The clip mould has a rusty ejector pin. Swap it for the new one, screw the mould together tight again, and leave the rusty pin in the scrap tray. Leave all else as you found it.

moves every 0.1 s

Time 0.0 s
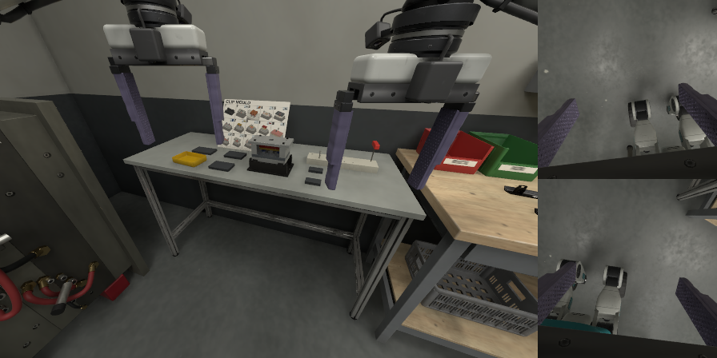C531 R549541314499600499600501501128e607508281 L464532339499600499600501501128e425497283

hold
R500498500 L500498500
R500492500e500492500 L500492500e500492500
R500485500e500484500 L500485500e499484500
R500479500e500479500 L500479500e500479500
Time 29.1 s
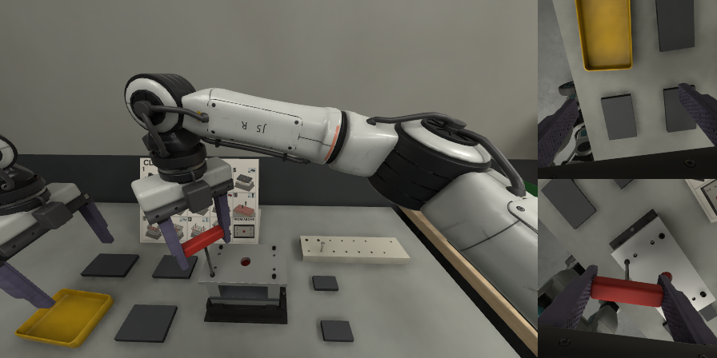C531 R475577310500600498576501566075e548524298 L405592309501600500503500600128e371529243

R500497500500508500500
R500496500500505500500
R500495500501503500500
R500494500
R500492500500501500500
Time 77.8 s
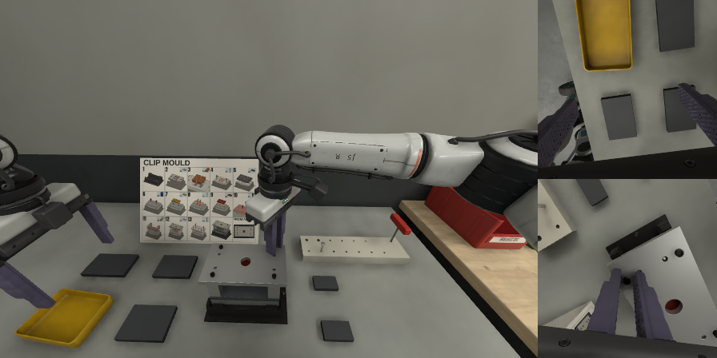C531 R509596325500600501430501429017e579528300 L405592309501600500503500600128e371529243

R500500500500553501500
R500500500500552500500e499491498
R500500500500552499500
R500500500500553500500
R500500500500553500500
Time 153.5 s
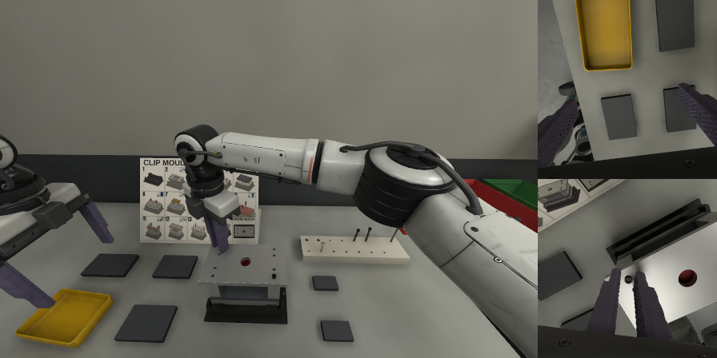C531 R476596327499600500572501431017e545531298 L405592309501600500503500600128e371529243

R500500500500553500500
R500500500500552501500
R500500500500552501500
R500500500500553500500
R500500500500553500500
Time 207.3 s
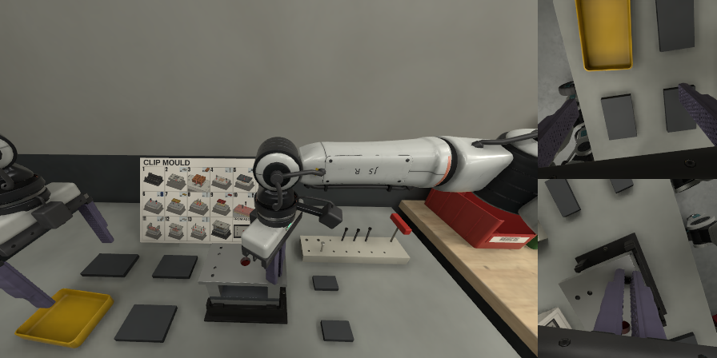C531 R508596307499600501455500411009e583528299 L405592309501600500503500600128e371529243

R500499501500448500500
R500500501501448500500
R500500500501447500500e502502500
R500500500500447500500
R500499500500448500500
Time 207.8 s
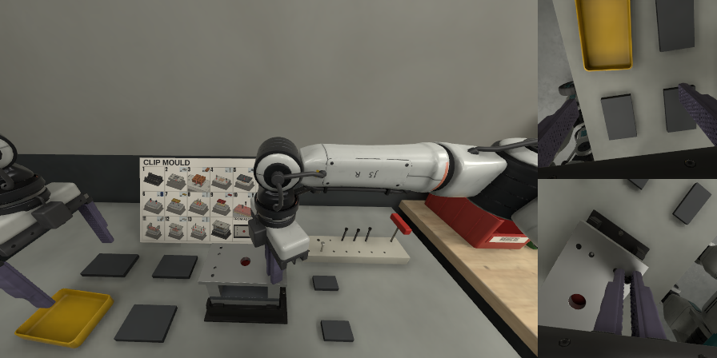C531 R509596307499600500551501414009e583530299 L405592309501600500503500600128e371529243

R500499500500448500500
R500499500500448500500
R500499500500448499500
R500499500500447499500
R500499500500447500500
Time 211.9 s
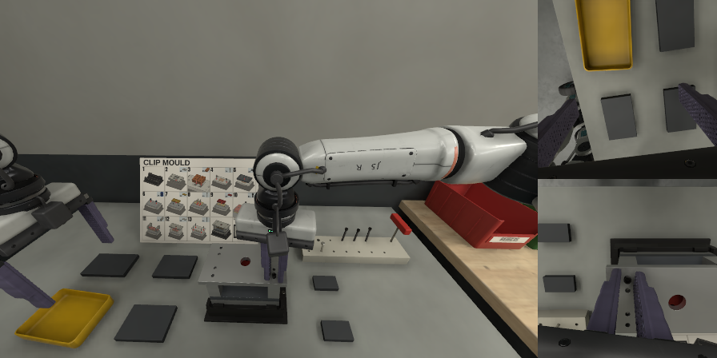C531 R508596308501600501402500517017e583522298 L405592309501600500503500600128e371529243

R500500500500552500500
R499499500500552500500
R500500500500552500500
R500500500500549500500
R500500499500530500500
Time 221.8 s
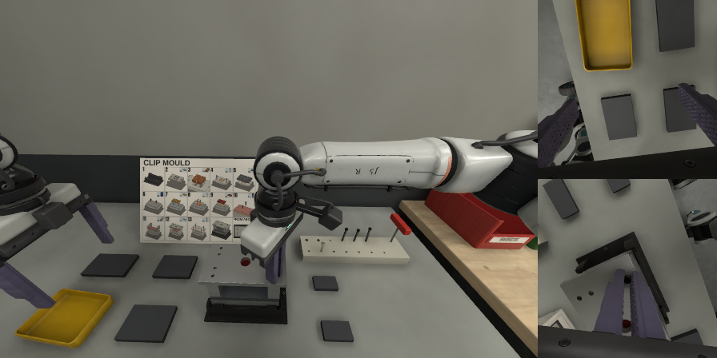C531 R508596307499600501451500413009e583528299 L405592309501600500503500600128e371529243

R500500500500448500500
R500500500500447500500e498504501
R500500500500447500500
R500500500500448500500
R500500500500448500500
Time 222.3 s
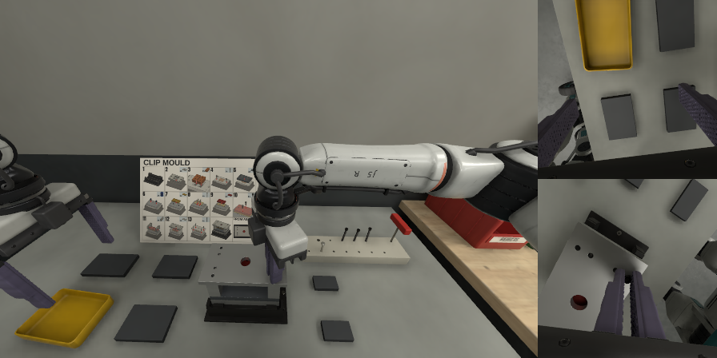C531 R509596307499600500547501412009e583531299 L405592309501600500503500600128e371529243

R500500500501448500500
R500500500501448500500
R500500500500447500500
R500500500500447500500
R500500500500448500500e500500500
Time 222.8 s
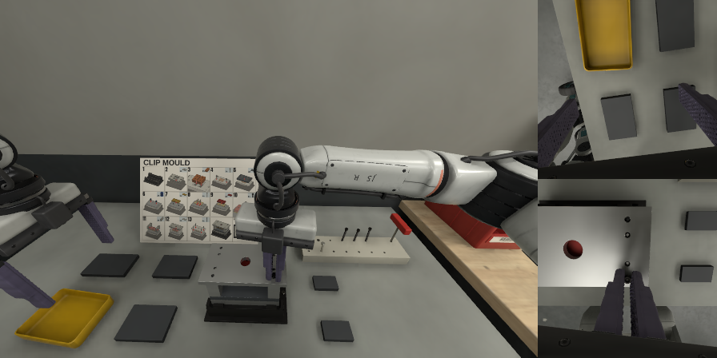C531 R509596308499600499600501493009e583534300 L405592309501600500503500600128e371529243

R500500500500448499500
R500500500500448499500
R500500500500447500500
R500500500500447500500
R500501500500448500500
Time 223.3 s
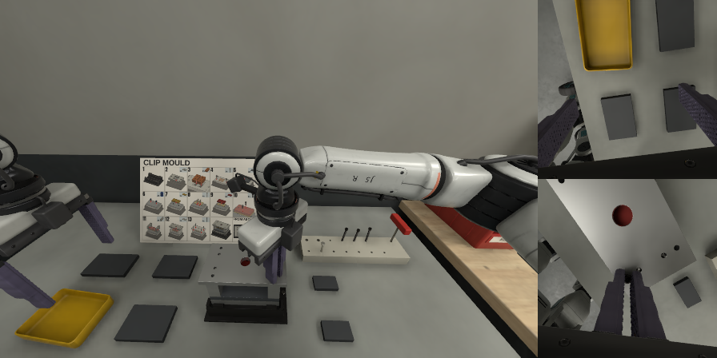C531 R509596309500600499560501580009e583536300 L405592309501600500503500600128e371529243

R500501500500452500500
R500499500500470500500
R500498500
R500497500500498500500
R500496500
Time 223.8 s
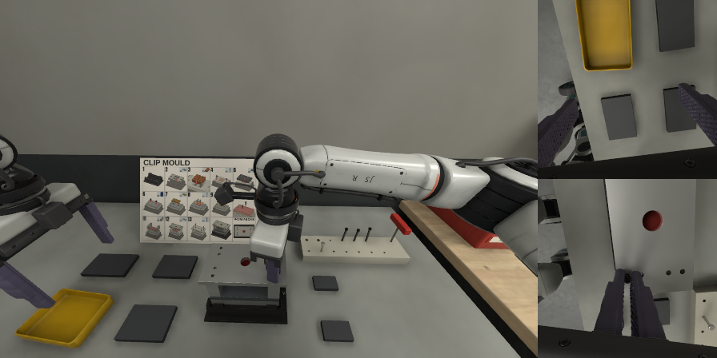C531 R508595309501600499527501596009e583537300 L405592309501600500503500600128e371529243

R500496500
R500494500
R500489500
R500484500
R500477500
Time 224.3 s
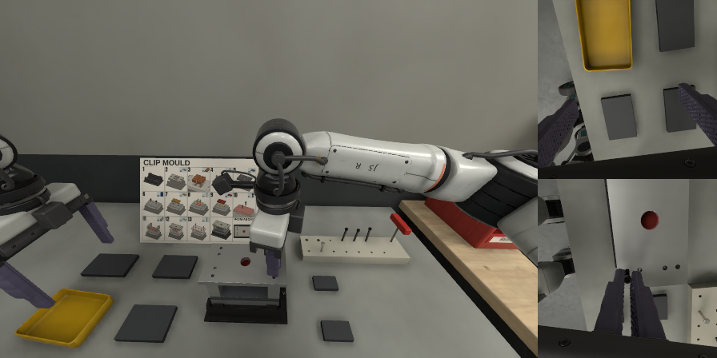C531 R508588309500600499527501596009e582534300 L405592309501600500503500600128e371529243

R499471500
R499469500
R499470501
R500473501
R500479500
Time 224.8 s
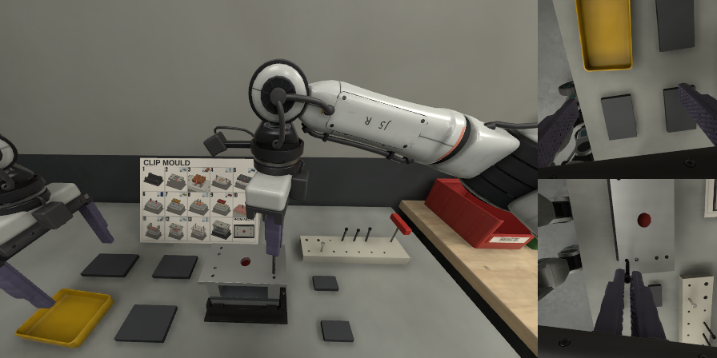C531 R508572309500600499527501596009e580526299 L405592309501600500503500600128e371529243

R500488500
hold
hold
hold
R508500508500516500500
R517500516500531500500e515494495
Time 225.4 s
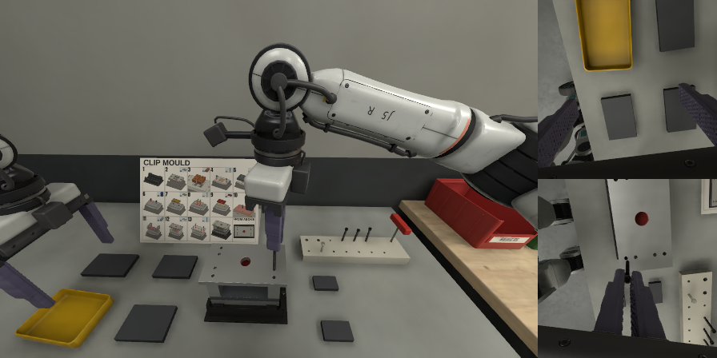C531 R510571310501600499536501593009e581525299 L405592309501600500503500600128e371529243

R523500521500539500500e520485491
R525500523500543500500e520485490
R525499524501544500500e517491492
R524499524501544500500e514496494
R524499524500544500500e512498495
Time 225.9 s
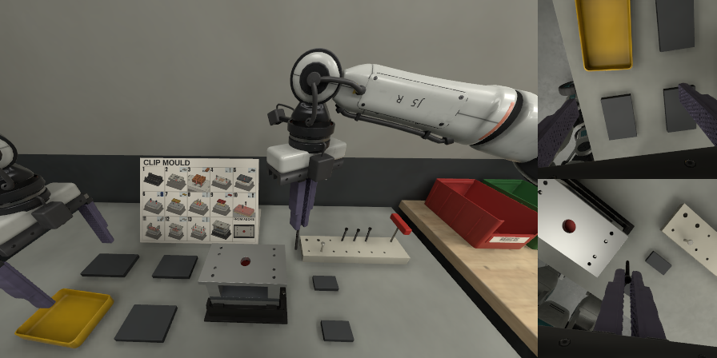C531 R522570321500600499589501546009e591519294 L405592309501600500503500600128e371529243

R525499524500544500500e512497494
R526499524500544500500e511496494
R525499523500544500500
R525500522501544500500
R524500522501544499500
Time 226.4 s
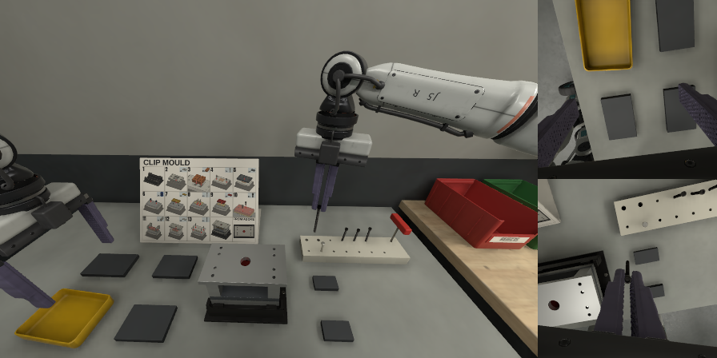C531 R538570335498600500590501456009e597518291 L405592309501600500503500600128e371529243

R524499523500544500500
R524499524500544500500
R524501525500544500500
R524501525501544499500
R525501524501543499500e498498500
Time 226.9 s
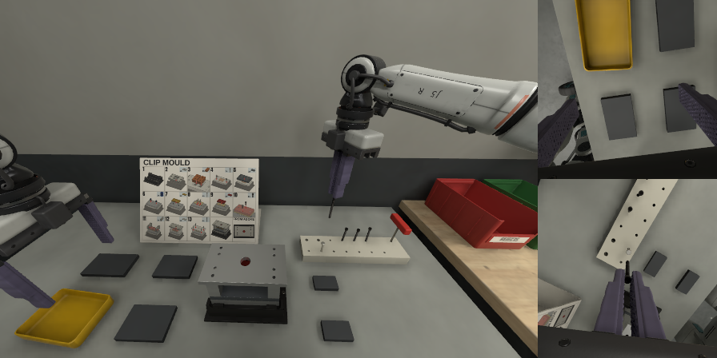C531 R551570347499600500525500403009e597518291 L405592309501600500503500600128e371529243

R524503522501542500500e497498502
R518514518500533500500e499504501
R512528512500521500500
R506539507501510500500
R502545504501503500500
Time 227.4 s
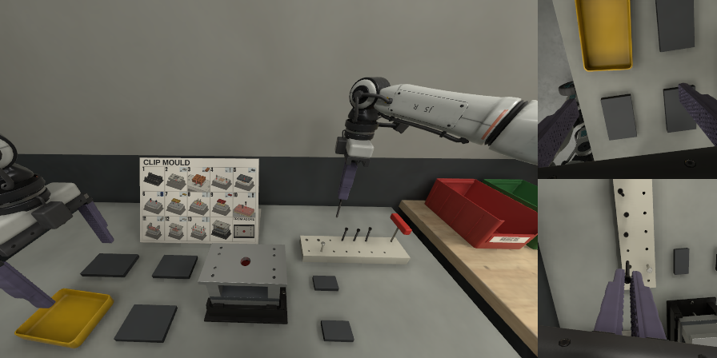C531 R559581356499600501474501404009e597522292 L405592309501600500503500600128e371529243

R500544502
R499538500
R499528499
R500519499
R500510499
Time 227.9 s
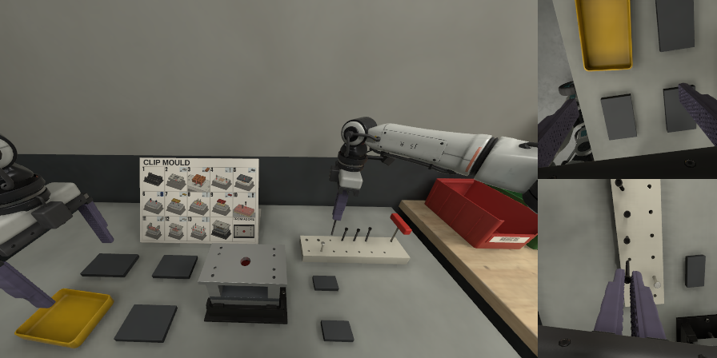C531 R559600356499600501473501404009e600530293 L405592309501600500503500600128e371529243

hold
hold
R499504499
R498508497
R499509498
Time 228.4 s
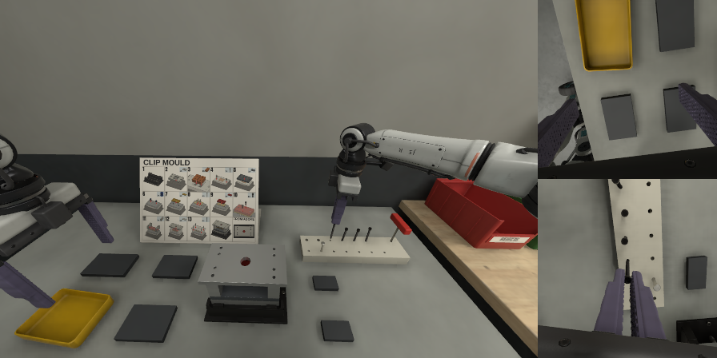C531 R558603355499600501473501404009e600532293 L405592309501600500503500600128e371529243

R500508499
R500506499
R500504500
R499503500
R498502500
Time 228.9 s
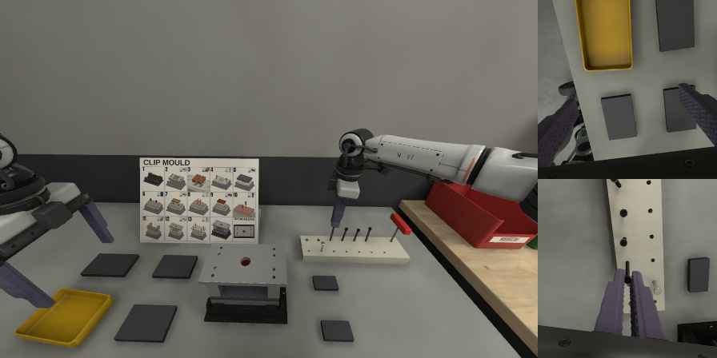C531 R558606355499600501473501404009e600533293 L405592309501600500503500600128e371529243

R499503500
R500504500
hold
R500501500
hold
hold
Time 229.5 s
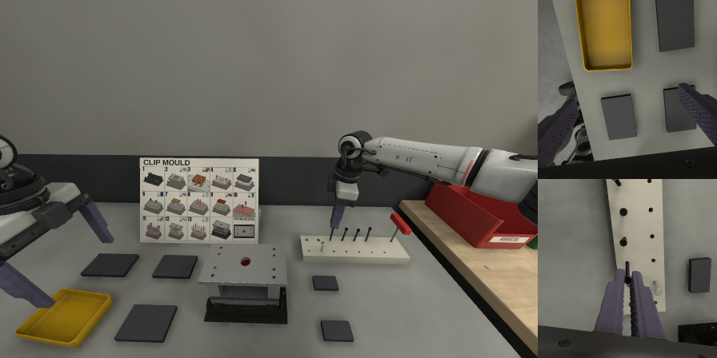C531 R558607355499600501473501404009e600534294 L405592309501600500503500600128e371529243

R500506500
R500513500
R500513500
R500509500500500500514
R500505499500500500511
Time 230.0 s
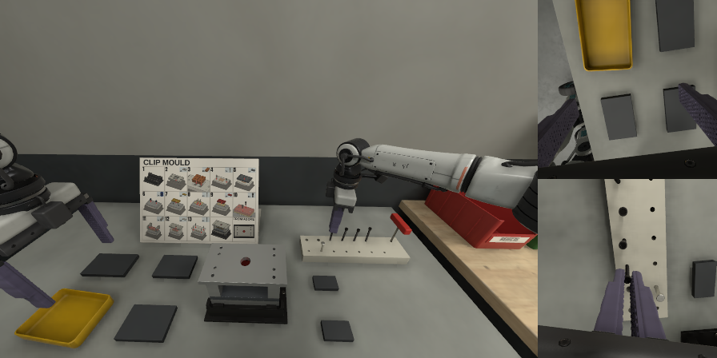C531 R558612355499600501473501404009e600536294 L405592309501600500503500600128e371529243

hold
hold
hold
hold
hold
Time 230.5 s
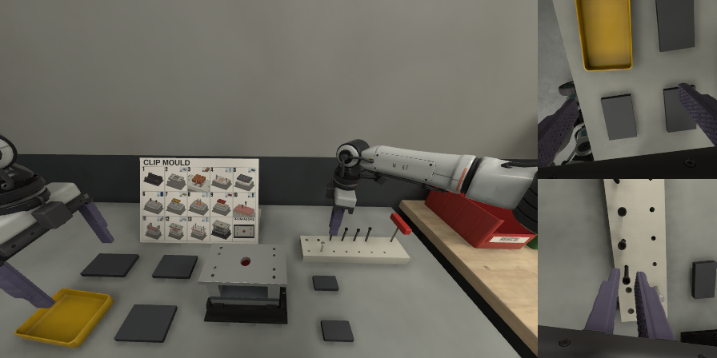C531 R558612355499600501473501404020e600536294 L405592309501600500503500600128e371529243

hold
hold
hold
R500490500 L514499501
R500481500 L530499503
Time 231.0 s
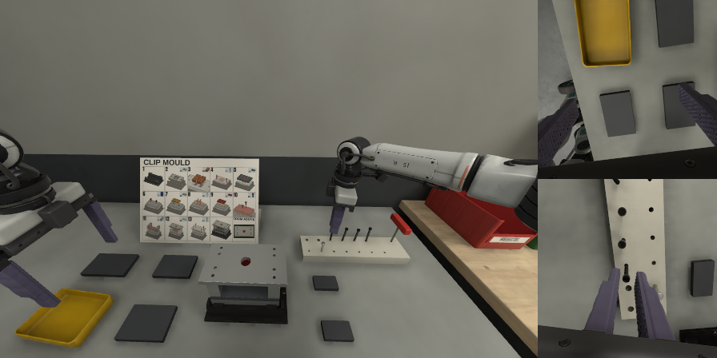C531 R558609355499600501473501404020e600535294 L410591310501600500503500600128e372529244

R501476500 L542498503
R501475499 L548497503e516478527
R500479500 L552497504
R500485500 L552497505
R500493501 L552498505
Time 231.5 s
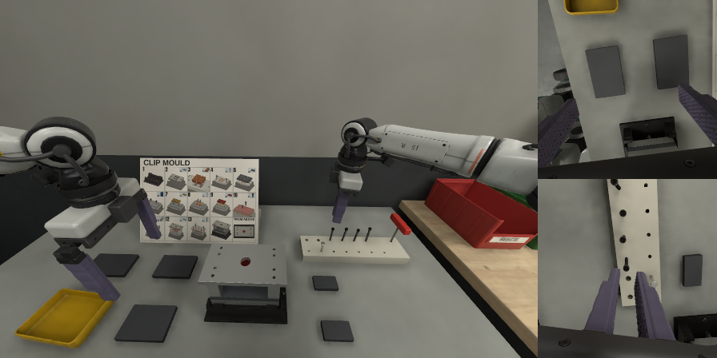C531 R558599355499600501473501404020e600530293 L437590312500600499503501600128e381518260

L553497505e531480532
L553496505
L553496505
L552498506500500499500
L551499506e540489526
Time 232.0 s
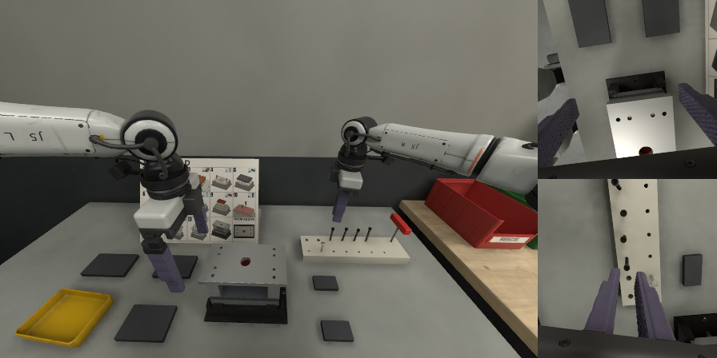C531 R558599355499600501473501404020e600530293 L466589315500600499502501600128e400509277

L551498506
L550497505
L545499505
L537502504
L523508503
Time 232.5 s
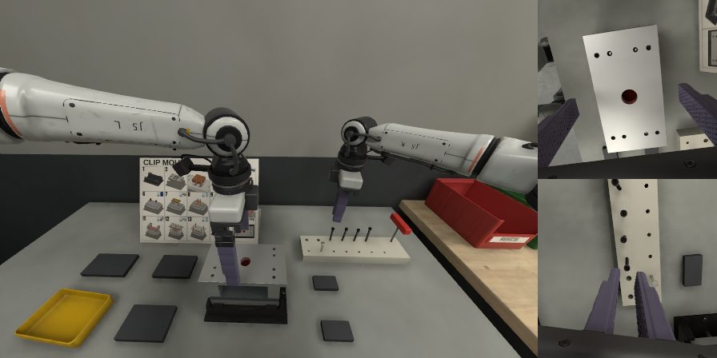C531 R558599355499600501473501404020e600530293 L490589317500600499502501600128e422506288

L510512501
L503509500
hold
hold
hold
L500511500e503501502
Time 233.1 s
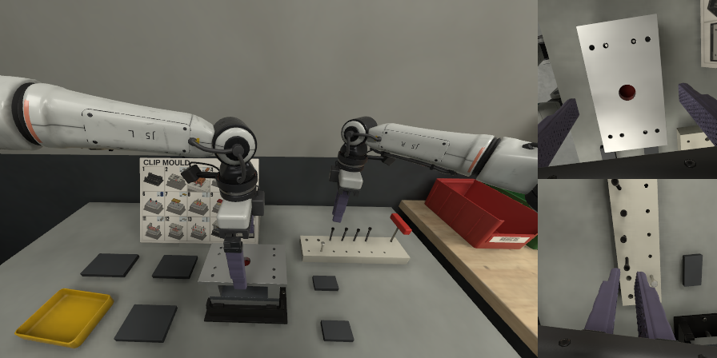C531 R558598355499600501473501404020e600530293 L491592317501600499502501600128e424508290

L501522500
R500500500 L501523500
L501518500
L501509500
L500503500
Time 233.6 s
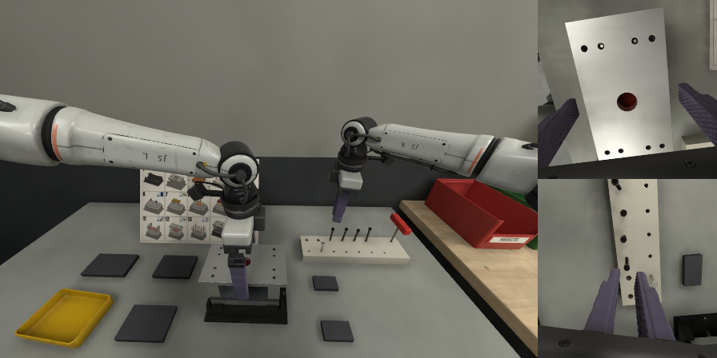C531 R558599355499600501473501404020e600530293 L492602317501600499503501600128e426511292

hold
L500500500500500500460
L500499500500500500460
L500499500500500500460
L500500500500500500460
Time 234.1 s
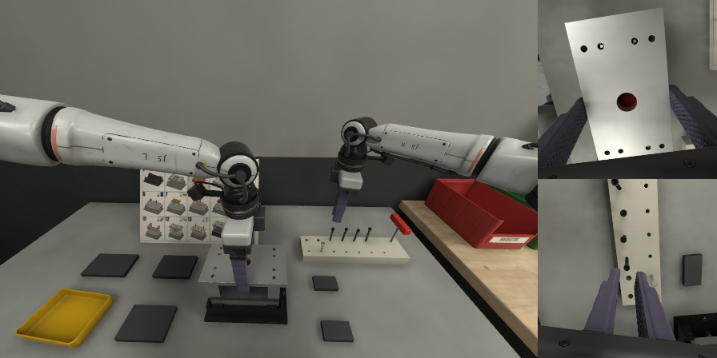C531 R558599355499600501473501404020e600530293 L492601317501600499503501600099e425511292

L500500500500500500460
L500500500500500500490
L500500500500500500490
L501499500500500500490
L501498501
L501497501
L501495500
L501493500
L501491500
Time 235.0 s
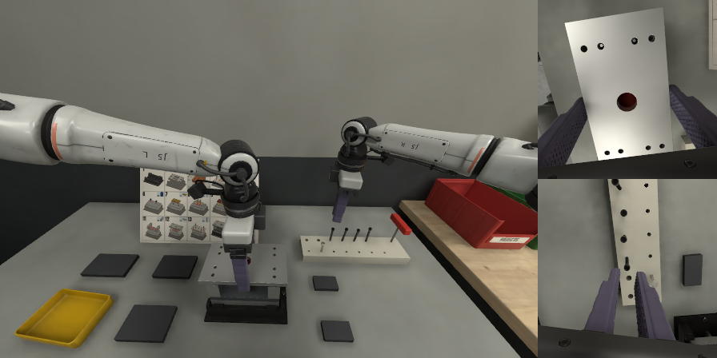C531 R558599355499600501473501404020e600530293 L492601317501600499503501600100e426511291

L501490500
L500488500
L500487500
L500485500
L500489500
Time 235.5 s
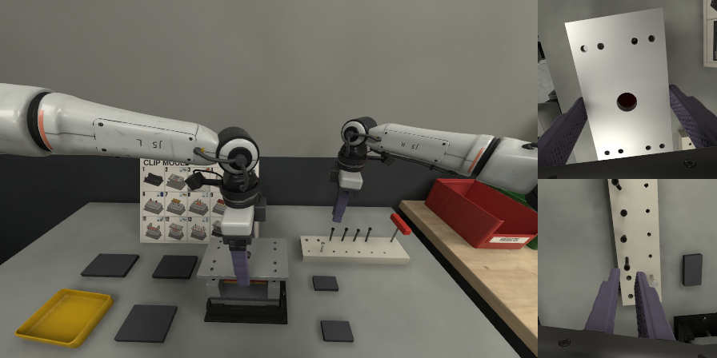C531 R558599355499600501473501404020e600530293 L492595317501600499503501600100e425509290

hold
hold
L487499496
L471499492
L458499489e463498483
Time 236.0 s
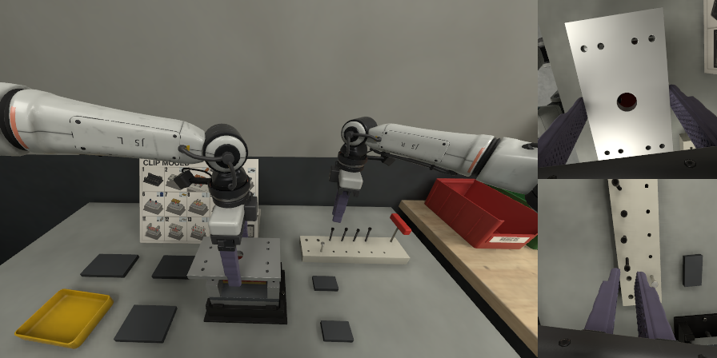C531 R558599355499600501473501404020e600530293 L486594316501600500503500600100e419508288

L451499487e458499477
L449499485e456503474
L448498484e457506471
L448498484e458509468
L448500484e459514465
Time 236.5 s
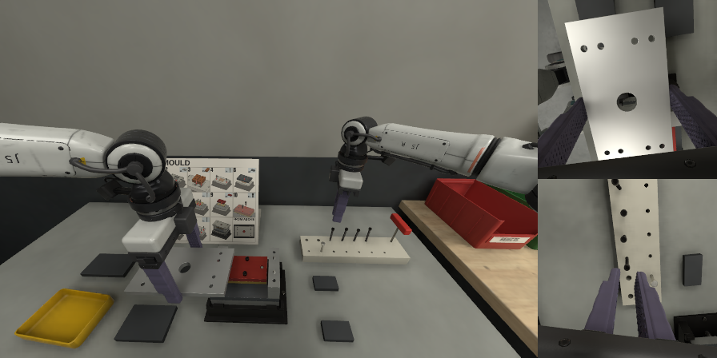C531 R558599355499600501473501404020e600530293 L461594309502600500503500600100e394511272

L447500484e461516461
L448501485e465519460
L458514488e473524469
L470530492e483528483
L484543496e491528497
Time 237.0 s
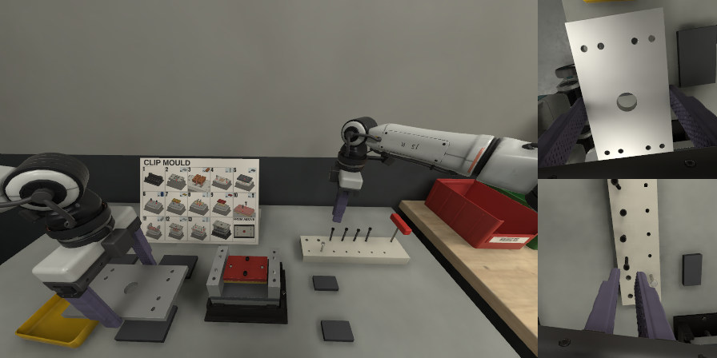C531 R558599355499600501473501404020e600530293 L434602301501600500503500600100e377524255

L495549498e498525507
L501547499e502519511
L502541500e502515510
L500531500e501513507
L500521500e500513504
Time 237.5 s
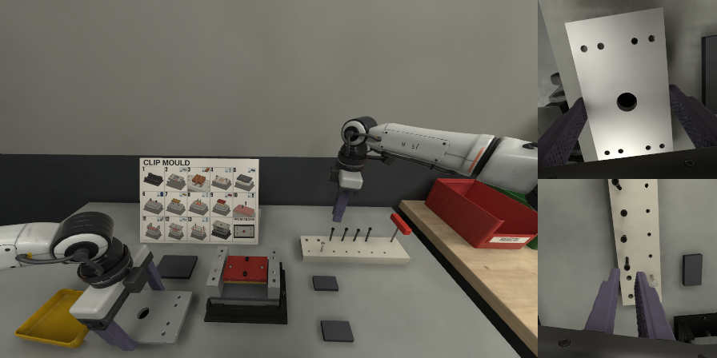C531 R558599355499600501473501404020e600530293 L433627301501600499503501600100e376535259

L500513500
L500509500500500500528
L500504500
hold
hold
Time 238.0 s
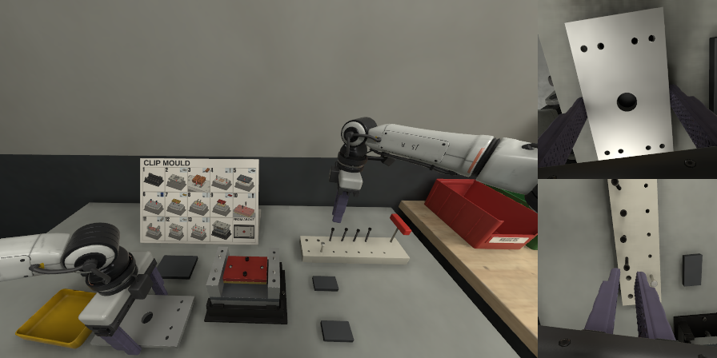C531 R558599355499600501473501404020e600530293 L433631301501600499503501600101e377537260

hold
hold
hold
hold
R514497499500498500540 L500488500
R530494499500496500540 L499475500
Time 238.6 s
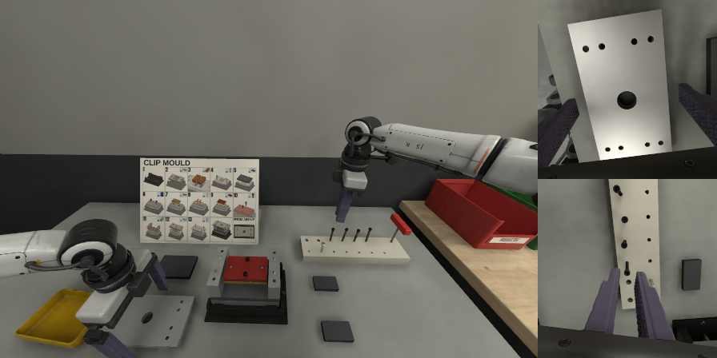C531 R561598354499600501475501403020e602530292 L433629301501600499502501600128e377537259

R544492500500494500540 L492465502
R551492500500493500540 L482460506
R553492499500493500540 L473462509
R553492498500492500536 L469466510
R553492499500492500500 L466467510
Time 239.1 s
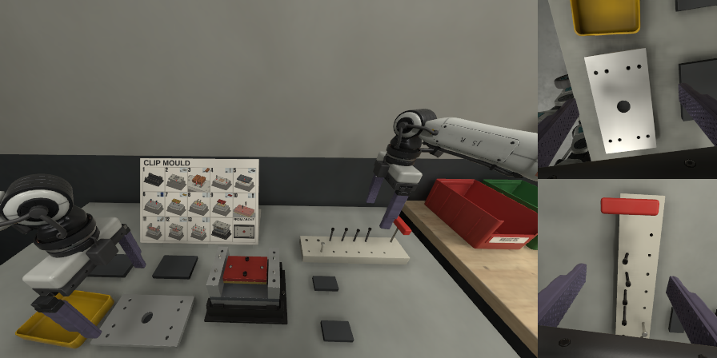C531 R591594354498600501489501401103e614530284 L420607305501600499503500600128e372534249

R551493499500493499500 L466467509
R545498499500494499500 L469471508
R536504499500495499500 L474476507
R522512499500497499500 L481481506
R508516500 L487486504
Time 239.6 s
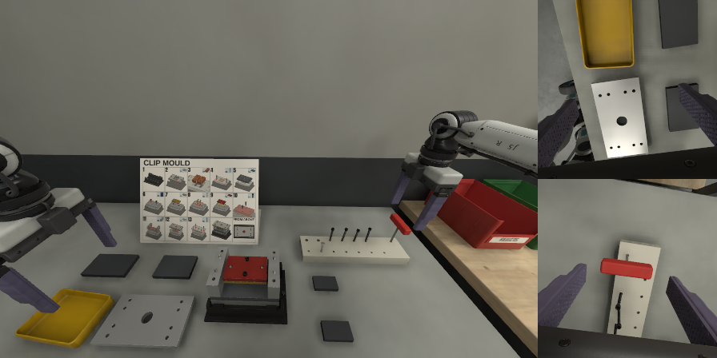C531 R610596353499600501498501400103e619532280 L406593309501600499503501600128e371534244

R501511500 L493493502
R500504501500500500500
hold
R499500500
R499501500
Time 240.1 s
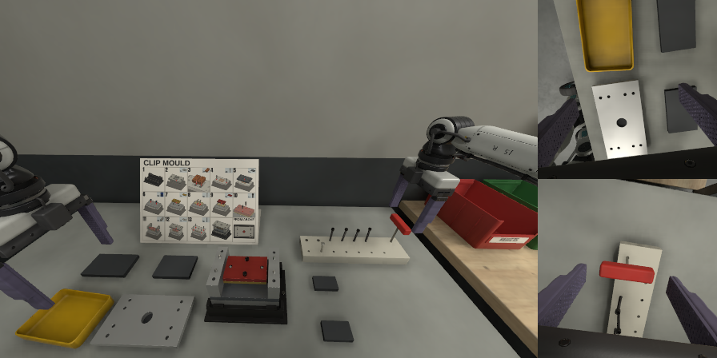C531 R610598354499600501499501400103e619534280 L405592309501600499503501600128e371534244

R499510500
R499520500
R500527500
R500528500
R500523500
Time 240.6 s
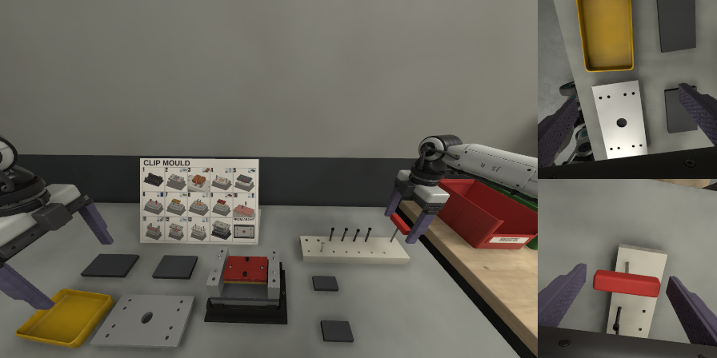C531 R609608354499600501498501400103e620538280 L405592309501600499503501600128e371534244

R500515500
R500508499
hold
hold
R500499501500500500460
R500499501500500500460
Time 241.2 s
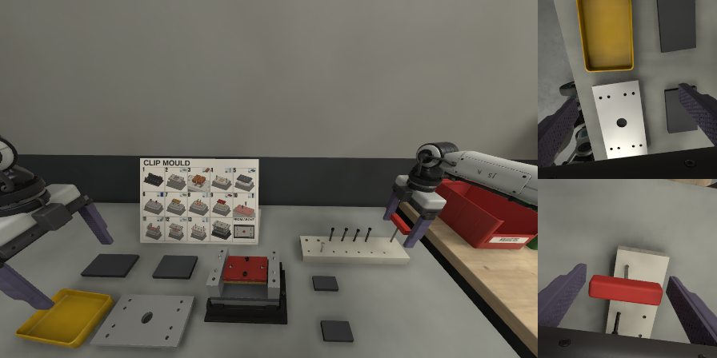C531 R610613353499600501498501400103e620540280 L405592309501600499503501600128e371534244

R499500500500500500460
hold
R500500500
R500500500500500500460
R500500500500500500490
R500500500500500500490
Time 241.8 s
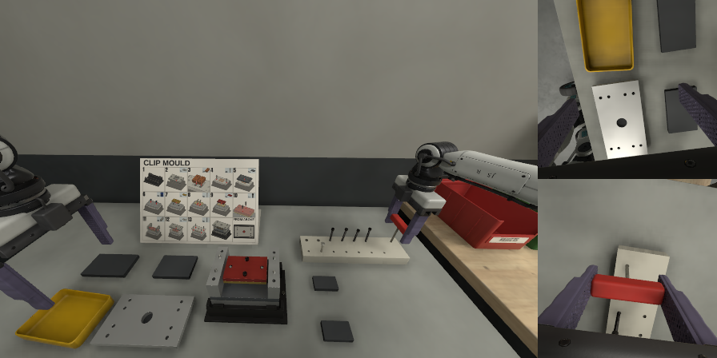C531 R609613353499600501498501400075e620540280 L405592309501600499503501600128e371534244

R500500500500500500490
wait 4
R500499500
R500498501
R500496501
R500495500
R500495500
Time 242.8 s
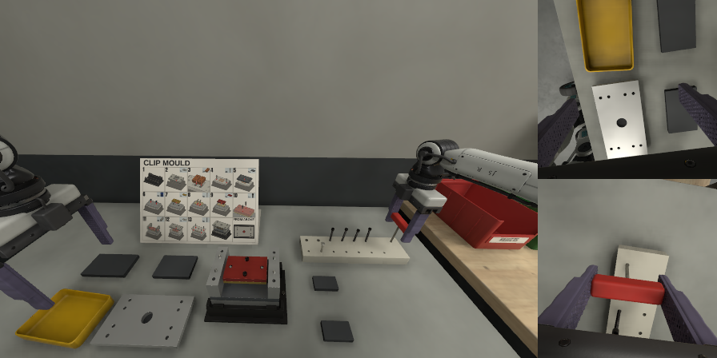C531 R609611354499600501498501400075e620539280 L405592309501600499503501600128e371534244

R500494500
R500490500
R500486500
R500483500
R500483500
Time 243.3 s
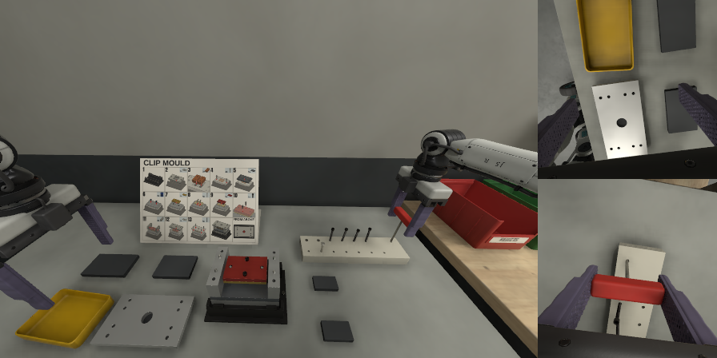C531 R609604354499600501498501400075e620537280 L405592309501600499503501600128e371534244

R500490500
hold
hold
R488496496500509500500
R473492492500520500500e501491497
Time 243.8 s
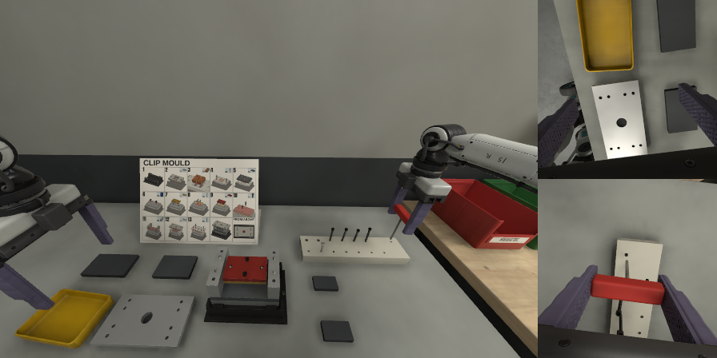C531 R605601352499600501488501401075e620535280 L405592309501600499503501600128e370534243

R461487489500528500500 Le500496498
R454483487499533501500
R452483487499536501500
R451485488500536500500
R450486488500536500500
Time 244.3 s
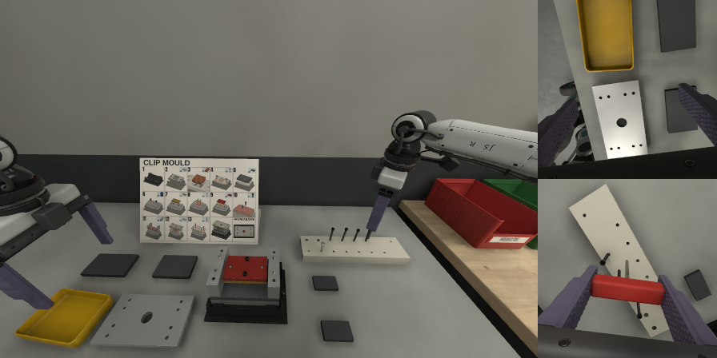C531 R582594347500600502436501423075e617529281 L405592309501600499503501600128e371532243

R450485487500537501500
R450485485500537501500
R451486484499537501500e481484510
R450485485499537501500
R450484486500536500500
